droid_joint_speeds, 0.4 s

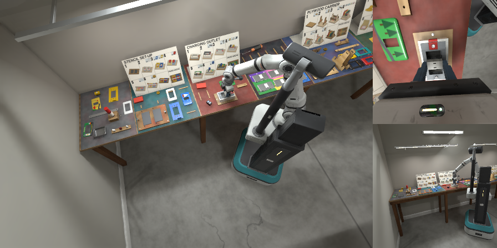R joints -84 19 114 -1 48 136, 111 459 54, 1 0 -100, -78 -62 0, 40. Torso joints 372. Base. Camera -715 314 1226, 36 25 -90, 40 -91 -9

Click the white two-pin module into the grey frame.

[0.00, 0.02, 0.01, 0.00, -0.03, 0.00, 0.73, -0.001, 0.000, 0.000, 0.000]
